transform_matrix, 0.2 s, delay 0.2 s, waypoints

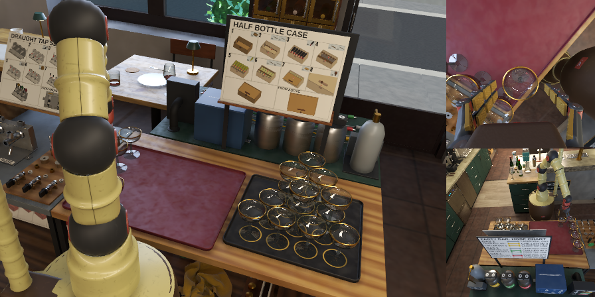R 414 183 141, 0 -1 -100, -83 -56 1, 110. Camera -522 -349 944, 83 14 -54, 21 -98 7
matrix: 0.556 -0.831 -0.001 0.414 -0.831 -0.556 -0.011 0.183 0.008 0.007 -1.000 0.141; gripper: 0.110

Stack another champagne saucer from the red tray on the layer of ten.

matrix: 0.557 -0.831 -0.002 0.416 -0.831 -0.557 -0.007 0.182 0.005 0.005 -1.000 0.141
